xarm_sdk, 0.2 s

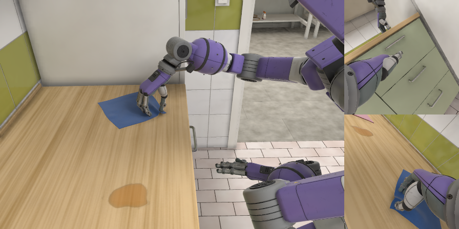R 603 -310 896, 0 0 -100, 89 46 0, 30, tips 15 21 125, 21 66 126, 4 66 125, -12 66 122. L 311 -166 683, 43 -18 -88, -82 33 -47, 28, tips 55 -104 75, 26 -140 101, 5 -154 102, -18 -145 97. Camera 538 534 1418, 0 -84 -54, -100 1 -2
right.set_servo_cartesian([603.4, -310.1, 895.6, 179.8, 0.0, 117.4])
right.set_gripper_position(267)
right.move_thumb(14.7, 21.1, 124.8)
right.move_index(20.8, 66.2, 125.6)
right.move_middle(4.1, 66.2, 125.2)
right.move_ring(-12.4, 66.1, 121.8)
left.set_servo_cartesian([311.5, -166.2, 683.3, -152.1, -0.1, -112.2])
left.set_gripper_position(250)
left.move_thumb(55.2, -103.8, 74.6)
left.move_index(26.3, -140.5, 100.8)
left.move_middle(4.8, -153.6, 101.8)
left.move_ring(-17.8, -145.0, 97.4)

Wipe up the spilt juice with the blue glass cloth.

right.set_servo_cartesian([603.4, -310.2, 891.2, 179.8, -0.1, 117.4])
right.set_gripper_position(167)
right.move_thumb(14.7, 28.1, 124.8)
right.move_index(20.8, 60.2, 125.6)
right.move_middle(4.1, 61.2, 125.2)
right.move_ring(-12.4, 61.1, 121.8)
left.set_servo_cartesian([311.9, -166.3, 683.1, -152.1, -0.1, -112.2])
left.set_gripper_position(245)
left.move_thumb(55.3, -103.9, 74.5)
left.move_index(26.3, -143.0, 97.3)
left.move_ring(-17.9, -144.7, 97.8)
